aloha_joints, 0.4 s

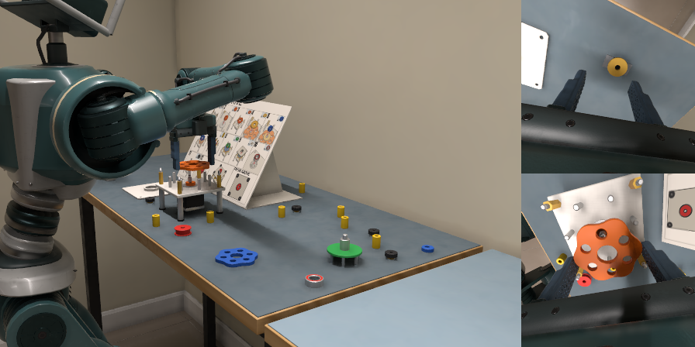R joints 103 -2 -95 89 -76 84 -1, 372 100 134, 0 0 -100, 100 1 0, 89. L joints 87 105 -84 106 92 -93 12, 291 544 110, 0 0 -100, -17 99 0, 60. Torso joints 381. Base. Camera -260 -1168 455, 53 81 -24, 83 -55 0
[1.519, 1.828, -1.461, 1.858, 1.601, -1.623, 0.204, 0.55, 1.805, -0.032, -1.665, 1.557, -1.334, 1.474, -0.019, 0.81, 0.381, 0.000, 0.000, 0.000]

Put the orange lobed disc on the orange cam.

[1.519, 1.828, -1.461, 1.857, 1.602, -1.622, 0.204, 0.55, 1.786, -0.069, -1.680, 1.525, -1.349, 1.460, -0.007, 0.76, 0.381, 0.000, 0.000, 0.000]
